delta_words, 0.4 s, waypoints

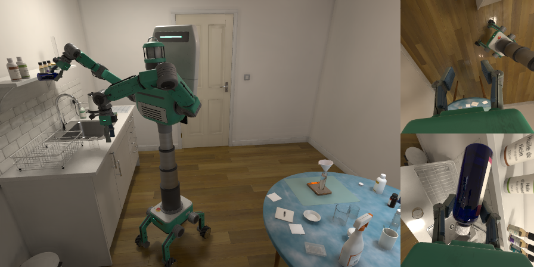R -973 251 1540, -64 73 -23, -74 -52 41, 46. L -482 501 1107, 0 100 0, -6 0 100, 56. Base. Camera 1010, -1 40 92, 100 1 0

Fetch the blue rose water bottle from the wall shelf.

R right 44 down 49 near 94 tipaway 13 ccw 29 tipleft 16 close 9 L right 0 B500500500
